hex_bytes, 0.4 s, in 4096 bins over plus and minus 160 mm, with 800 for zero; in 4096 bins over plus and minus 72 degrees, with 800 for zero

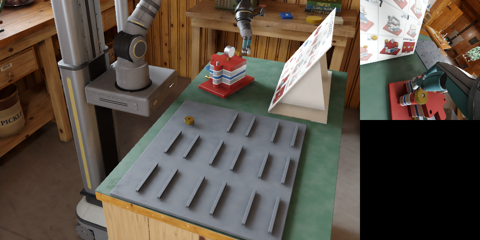R 249 535 1289, 0 100 0, -7 0 -100, 0, tips 25 46 101, 17 34 102, 4 40 104. Base. Camera 657, 0 55 84, 100 1 0

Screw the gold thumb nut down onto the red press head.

7FB8017FD800800800FFF84D9C66DB7D96D674A80E75679F800800800
